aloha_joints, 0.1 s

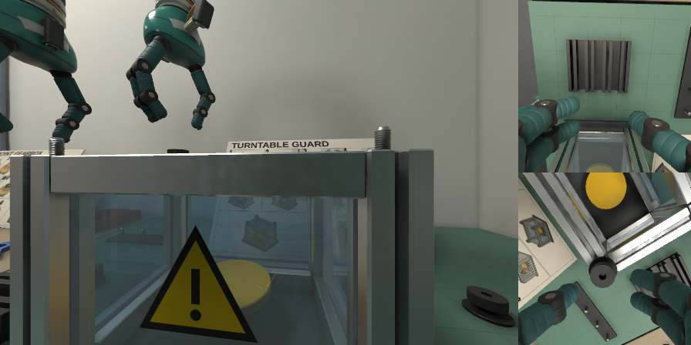R joints 145 39 -94 76 -54 92 119, 482 14 265, 0 -1 -100, -59 81 -1, 46, tips 0 -32 145, 12 31 146, -12 31 146. L joints 131 70 -85 95 -65 98 28, 494 193 237, -1 0 -100, 90 -44 -1, 43, tips 0 31 145, 12 -30 146, -12 -30 146. Torso joints 420. Base. Head -17 0. Camera 188 -27 175, 96 -30 0, -30 -96 0
[2.290, 1.213, -1.476, 1.653, -1.131, 1.703, 0.493, 0.34, 0.000, 0.031, 0.145, 0.012, -0.030, 0.146, -0.012, -0.030, 0.146, 2.536, 0.677, -1.636, 1.333, -0.935, 1.603, 2.081, 0.37, 0.000, -0.032, 0.145, 0.012, 0.031, 0.146, -0.012, 0.031, 0.146, 0.420, 0.000, 0.000, 0.000, -0.300, 0.000]

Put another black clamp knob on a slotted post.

[2.291, 1.217, -1.477, 1.660, -1.129, 1.701, 0.515, 0.35, 0.000, 0.031, 0.145, 0.012, -0.029, 0.146, -0.012, -0.029, 0.146, 2.536, 0.675, -1.637, 1.331, -0.935, 1.603, 2.081, 0.37, 0.000, -0.033, 0.145, 0.012, 0.032, 0.146, -0.012, 0.031, 0.146, 0.420, -0.002, 0.008, -0.016, -0.297, 0.000]
